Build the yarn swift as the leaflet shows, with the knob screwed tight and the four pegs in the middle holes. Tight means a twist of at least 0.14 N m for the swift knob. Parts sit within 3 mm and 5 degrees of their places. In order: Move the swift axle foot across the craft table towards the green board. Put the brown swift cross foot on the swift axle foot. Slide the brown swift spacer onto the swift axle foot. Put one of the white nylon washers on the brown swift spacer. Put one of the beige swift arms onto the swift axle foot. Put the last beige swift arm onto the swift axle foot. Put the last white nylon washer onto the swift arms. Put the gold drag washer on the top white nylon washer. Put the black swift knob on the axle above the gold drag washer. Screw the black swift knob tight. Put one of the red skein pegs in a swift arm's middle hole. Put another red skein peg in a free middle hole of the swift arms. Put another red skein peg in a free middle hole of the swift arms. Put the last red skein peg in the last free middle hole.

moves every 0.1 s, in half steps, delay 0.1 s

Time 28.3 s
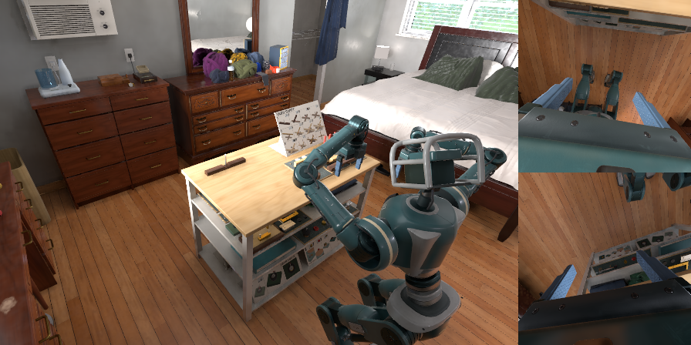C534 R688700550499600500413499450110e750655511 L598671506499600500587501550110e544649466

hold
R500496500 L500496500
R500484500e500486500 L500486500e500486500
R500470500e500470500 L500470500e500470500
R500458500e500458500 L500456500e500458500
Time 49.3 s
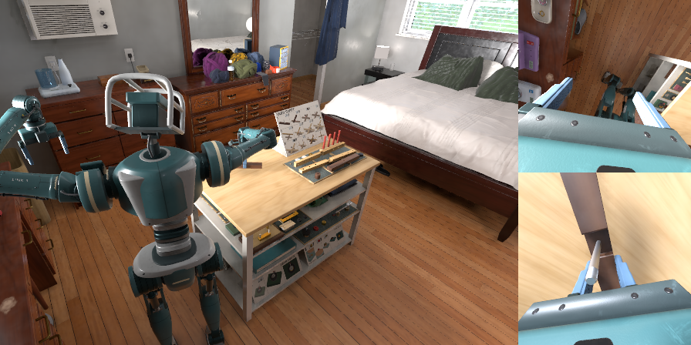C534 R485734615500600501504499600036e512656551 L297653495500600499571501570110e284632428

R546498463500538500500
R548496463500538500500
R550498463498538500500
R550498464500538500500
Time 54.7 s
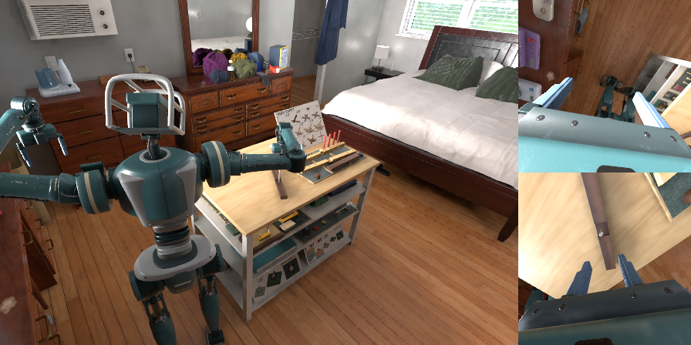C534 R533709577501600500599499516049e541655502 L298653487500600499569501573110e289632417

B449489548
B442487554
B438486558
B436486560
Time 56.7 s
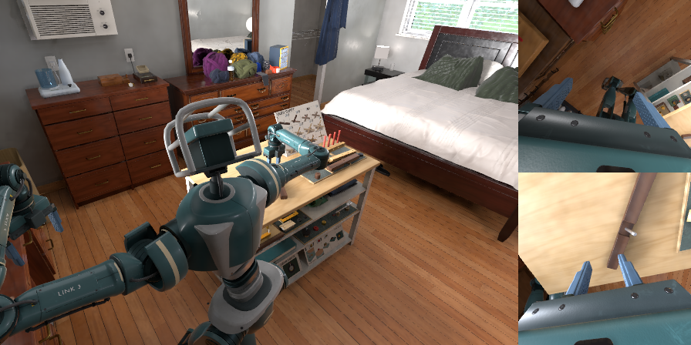C534 R523709572501600500579499562049e568655511 L362653379500600499525501597110e390632314

B455465542
B452463545
B450461547
B449459548
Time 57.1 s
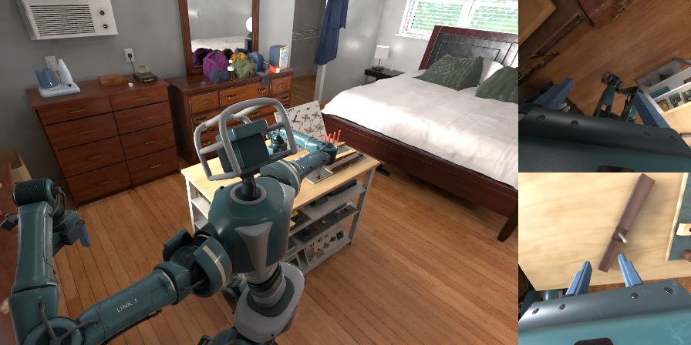C534 R527709577500600500570499571049e579655523 L392653365500600499512501599110e428632304

B447458549
B447458550
B447459550
B448459549
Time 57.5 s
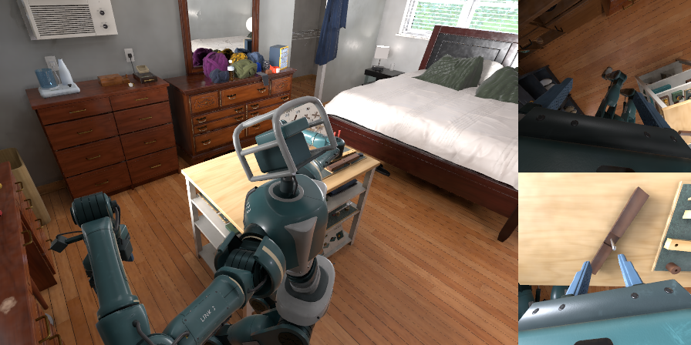C534 R530709584500600500559499581049e589655537 L427653354500600500498500600110e472632299

B450460547
B451461546
B454464543
B457467540
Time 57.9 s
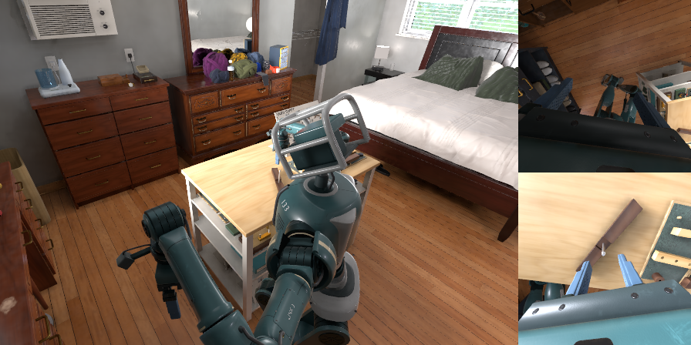C534 R533709590500600500547499588049e597655552 L462653348500600500484501599110e513632300

B461470537
B464473534
B469476529
B474480524
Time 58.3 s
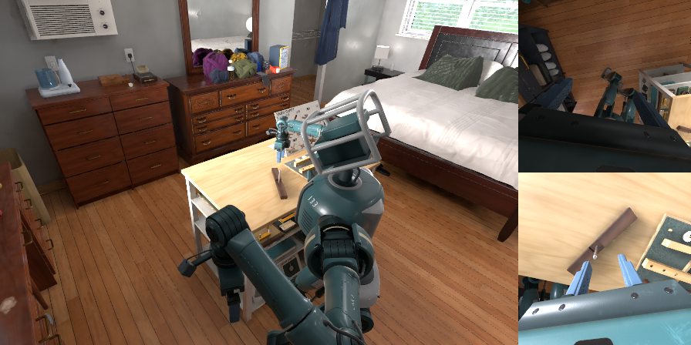C534 R534709595500600500538500593049e602655563 L489653347500600500473501596110e543632304

B479484519
B485489514
B490493509
hold
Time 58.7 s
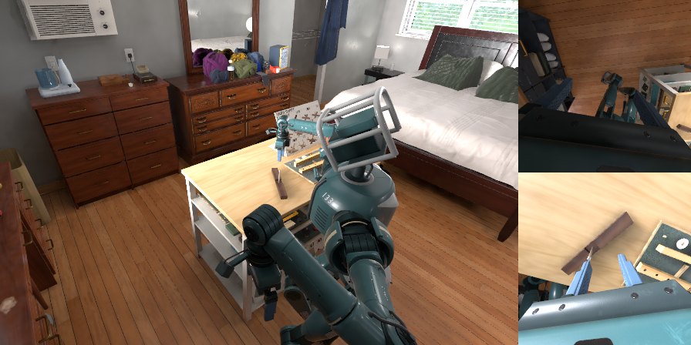C534 R534709598500600500533500594049e603655568 L503653348500600499468501595110e557632307

hold
hold
hold
hold
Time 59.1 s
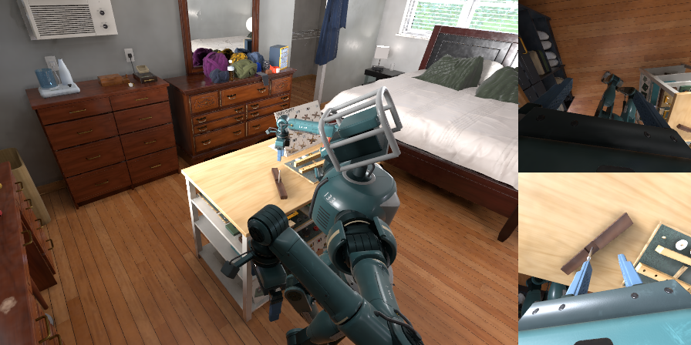C534 R534709598500600501533499595049e604655568 L503653348501600500468501595110e557632307

hold
B500498498
B499494494
B497490488
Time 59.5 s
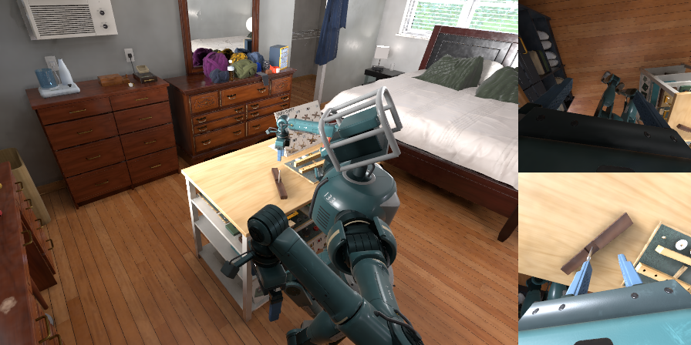C534 R534708598500600501533499594049e605655569 L503653348501600500469501595110e556632308

B496485483
B495481479
B495477476
B494474472
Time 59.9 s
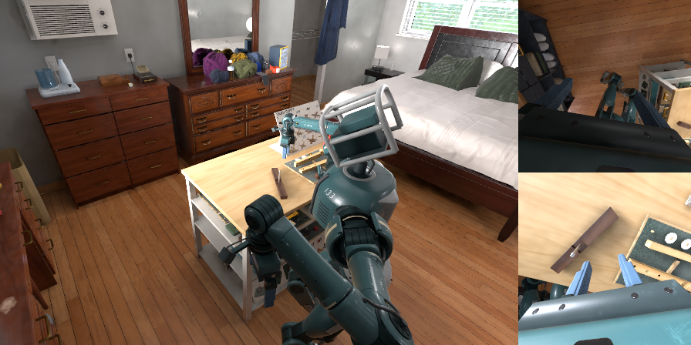C534 R545709607500600501538499593049e615655575 L501653360501600500474501596110e551632318

B493471468
B492469465
B491466462
B491464460
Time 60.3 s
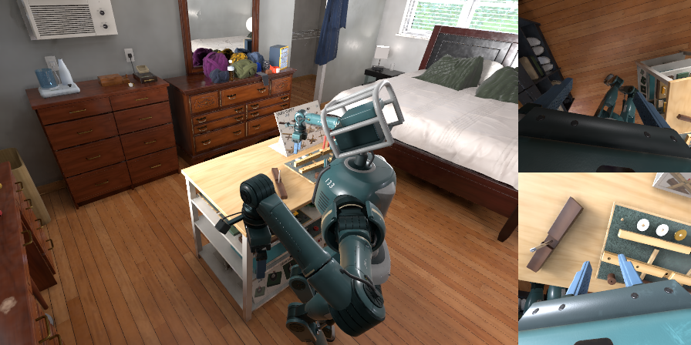C534 R566709623500600500547499588049e633655585 L498653380501600499483501599110e544632335

B490462458
B490462457
B490461457
B490461457
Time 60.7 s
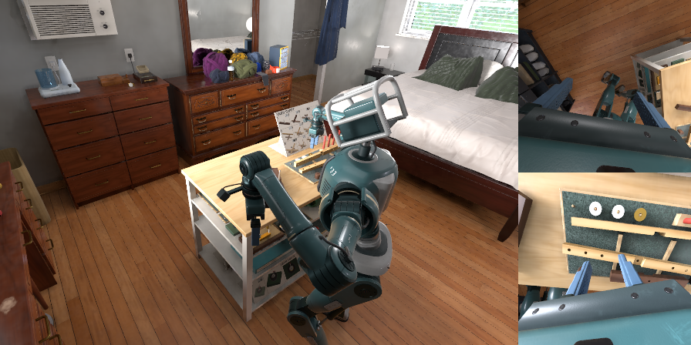C534 R595709640500600500557500582049e657655593 L497653408500600499495501600110e537632357

B490462458
B490463458
B490464460
B491466462
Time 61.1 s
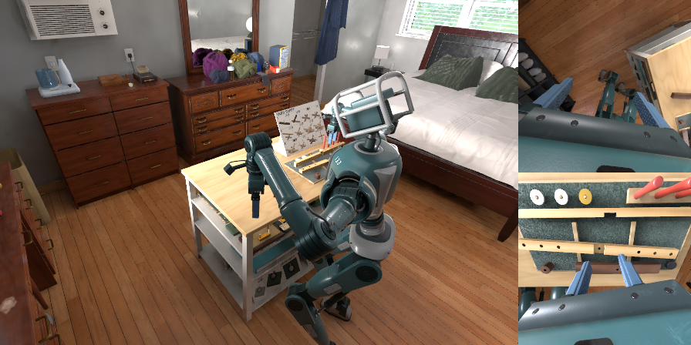C534 R626709653500600500567500574049e682655599 L500653435500600499508501600110e533632379

B492468465
B493471467
B493474471
B494478475
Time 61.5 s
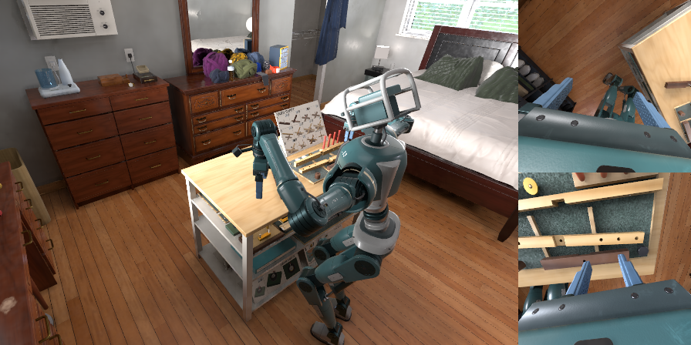C534 R652709660500600500574500567049e701655601 L505653456500600499518501598110e532632397

B496481480
B497485484
B498489488
B498494492
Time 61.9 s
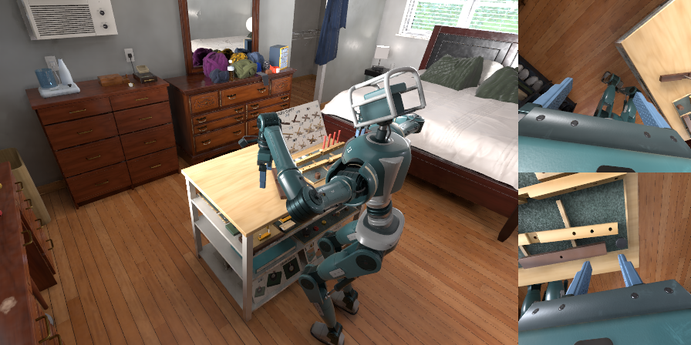C534 R666709664500600500578500563049e710655602 L508653467500600499523501597110e533632404

hold
hold
hold
hold
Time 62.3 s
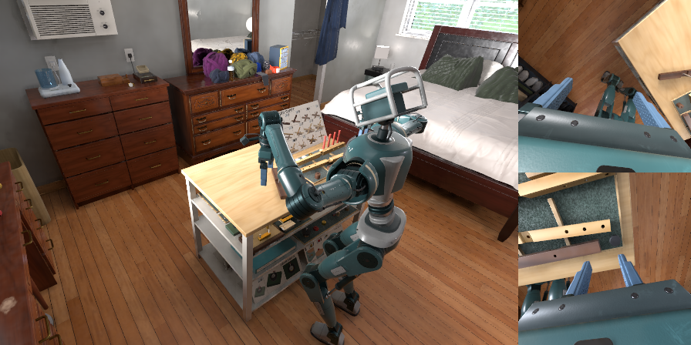C534 R670709664500600500578499562049e713655602 L509653470500600499524501597110e532632407

hold
R487510489500476500507
R474520478500450500500
R468524472500440500500
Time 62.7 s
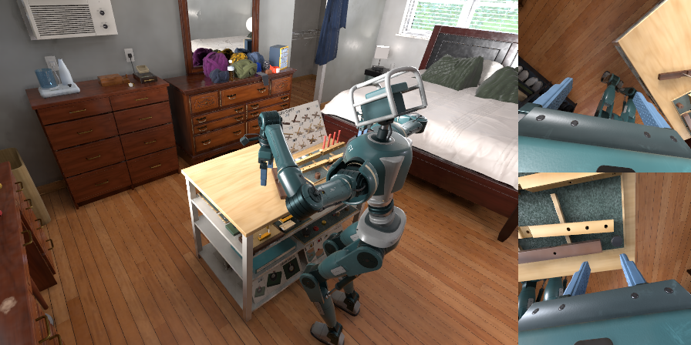C534 R667711661501600500567499575056e713655601 L509653470500600499524501597110e532632407

R468522474500440500500
R470522476500438500500
R470524478500438500500e498506500
R470524476500440500500
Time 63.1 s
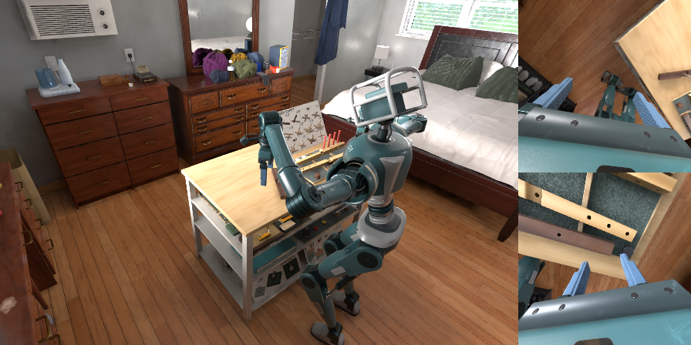C534 R661716656501600501527499596056e713655602 L509653470500600499524501597110e533632407

R470522474500440502500
R472524474500440500500
R472526476500440500500
R470524476498440500500
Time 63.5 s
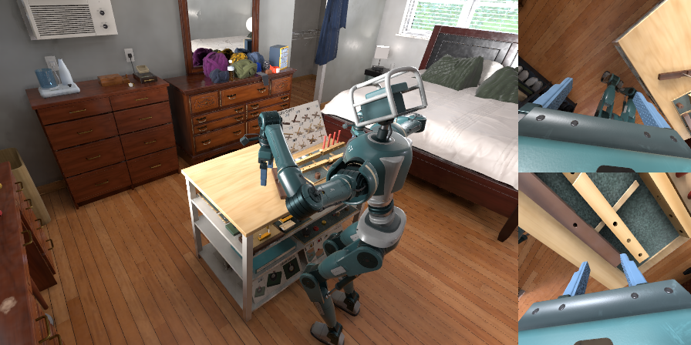C534 R655721650500600501483499599056e712654603 L509653470500600499524501597110e533632407

R470522474498440500500
R470522474500440500500
R474520476500446500500e492504505
R485512487500466500500
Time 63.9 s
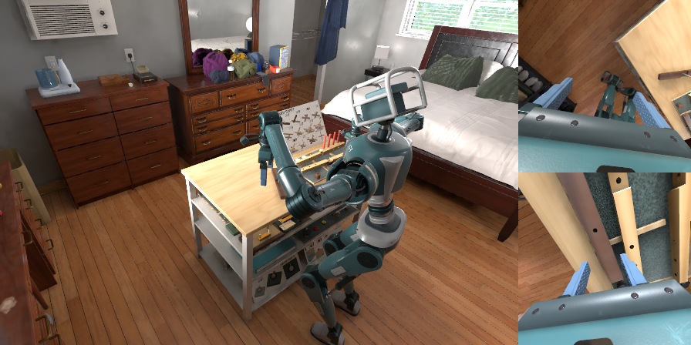C534 R649725645500600500444500583056e710654605 L509653470500600499524501597110e533632407

R494504496
hold
hold
R496528498
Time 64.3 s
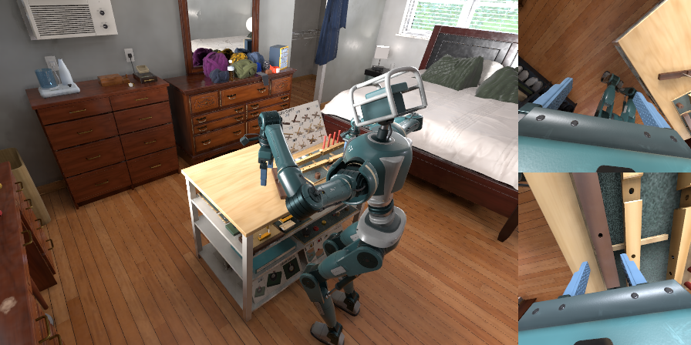C534 R648726644500600501439499580056e709654605 L509653470500600499524501597110e533632407

R494554498500502502500
R494562502
R498548506
R500530504500500500500
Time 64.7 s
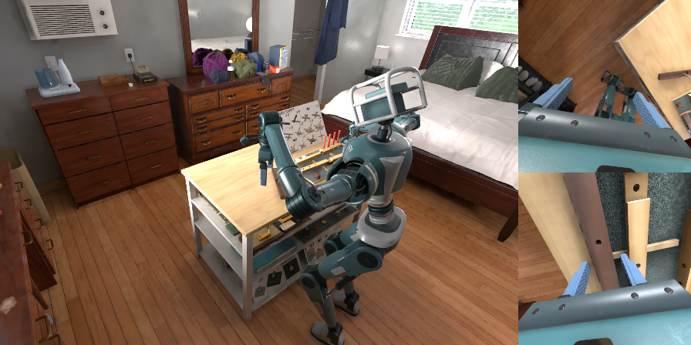C534 R647737645499600501440499580056e706654608 L509653470500600499524501597110e533632407

R500514502
R500504500
R500502500
R500500500500500500460
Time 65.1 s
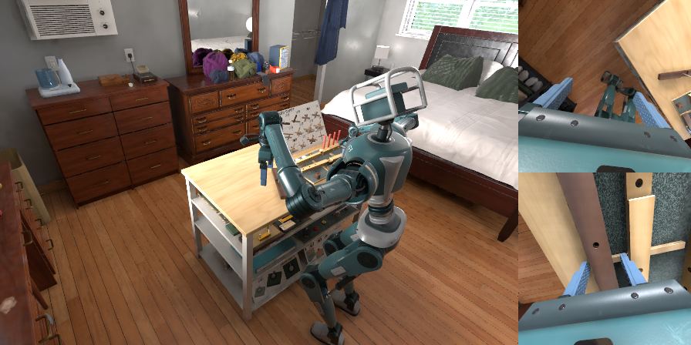C534 R647739645499600500440499580056e706654609 L509653470500600499524501597110e533632407

R500500500500500500460
R500500500500500500460
R500500500500500500460
R500500500500500500464
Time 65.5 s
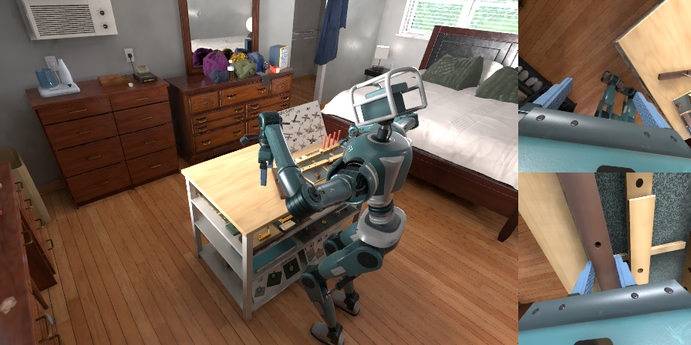C534 R647739645499600500440499580035e706654609 L509653470500600499524501597110e533632407

hold
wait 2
R494464496
R483432489
R454432473500506500500
